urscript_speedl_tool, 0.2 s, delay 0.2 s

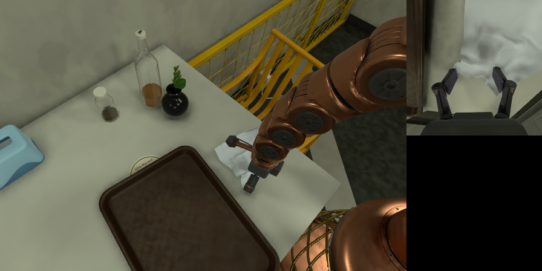R 173 709 289, -1 100 -1, 50 1 87, 76. Camera 718, 3 86 52, 100 -4 0

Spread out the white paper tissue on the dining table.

speedl(in_tool([0.000, 0.000, 0.000, 0.00, 0.00, 0.00]), a=5)
rq_move(24)
